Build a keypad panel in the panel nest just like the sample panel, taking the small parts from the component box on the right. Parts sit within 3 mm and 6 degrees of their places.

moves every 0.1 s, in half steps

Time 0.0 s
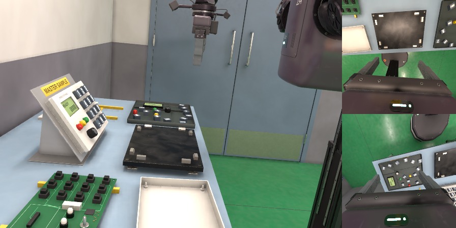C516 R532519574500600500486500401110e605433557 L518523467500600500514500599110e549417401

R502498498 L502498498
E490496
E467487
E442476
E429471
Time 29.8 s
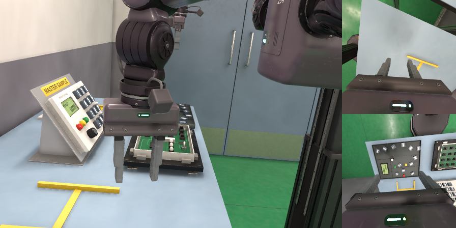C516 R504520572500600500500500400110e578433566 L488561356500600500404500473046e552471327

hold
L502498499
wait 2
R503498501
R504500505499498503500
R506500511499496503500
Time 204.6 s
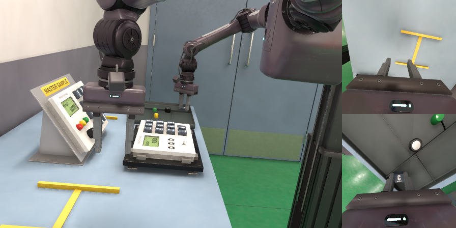C516 R521593595500600500417500556025e583482591 L473561382500600500400500491046e531470343

hold
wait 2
R504490498e504510500 Le496510505
R504478498
R503458501
R501440497
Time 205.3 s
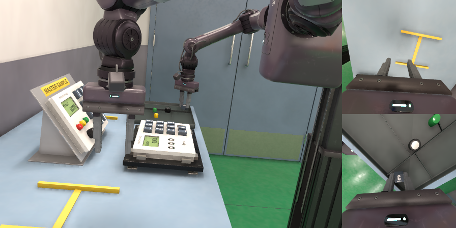C516 R521588595499600500417499556025e587483591 L473561382500600500400500491046e532472342

R501434488500502500500
R500432475500506500500
R499444455499512498500
R495460435499518498500
R494478415500524500500
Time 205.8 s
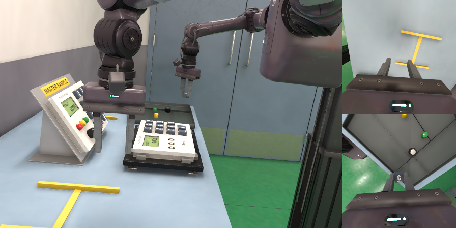C516 R520572585500600500422500563025e590481591 L473561382500600500400500491046e532472342

R494492402500526500500
R495498396499528498500
R494498395500530500500e450488495
R494498395498530501500e443486491
R494498395498528501500
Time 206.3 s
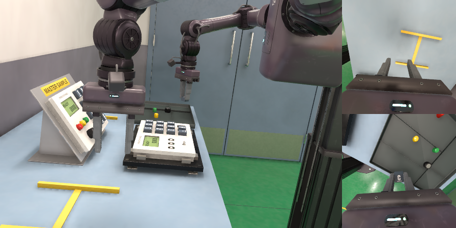C516 R517571558500600500442500581025e579479590 L473561382500600500400500491046e532472343

R494498395498528501500
R494498395500530500500
R495498396500530500500
R495498396498530501500e413494460
R494498395497530499500e408482449
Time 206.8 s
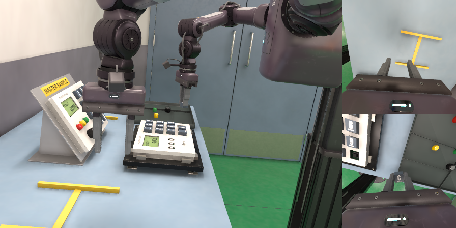C516 R515571529500600500466500594025e558478583 L473562382500600500400500491046e532472342

R494496397500530500500e408482440
R494498397500528500500e411492434
R495500401498528501500e421488426
R496508414498524501500e433490429
R499516433500520500500
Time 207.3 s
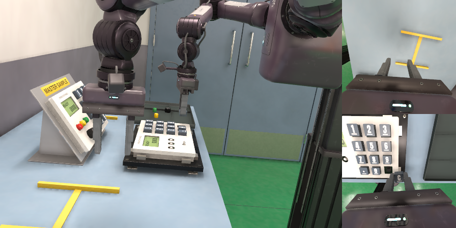C516 R513572501500600500491500600025e535474565 L473562382500600500400500491046e532472342

R498518454498514501500
R499522473498508501500
R502518490
R502512499500502500500
R503506501
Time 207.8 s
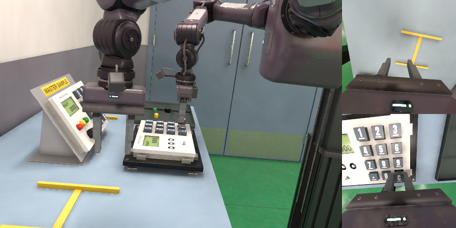C516 R512577494500600500499500600025e530478559 L473561382500600500400500491046e532472342

R503502501
hold
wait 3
R502498504
R503500505
hold
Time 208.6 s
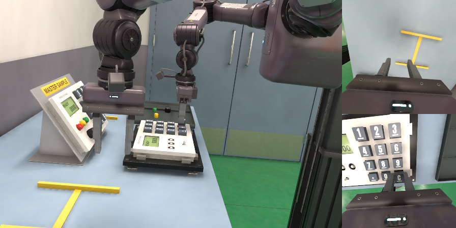C516 R512577494500600500499500600025e530478559 L473562382500600500400500491046e532472342

hold
R503498501
hold
R503500501
R503502501
R503506501
R504508503
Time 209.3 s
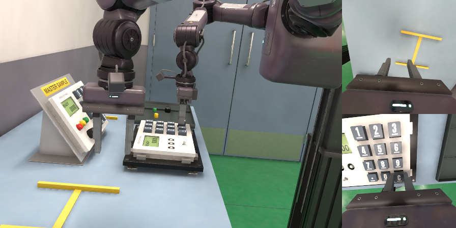C516 R512579494500600500499500600025e530479559 L473562382500600500400500491046e532472342

R502508504
R501508502
R503508501
R503510501
R503514501
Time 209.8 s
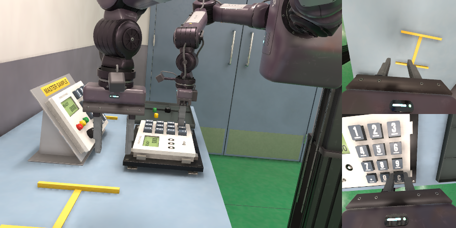C516 R512580494500600501499499600025e529480559 L473561382500600500400500491046e532472342

R503518501498500501500
R504516503
R504514503
R504518503
R504522503
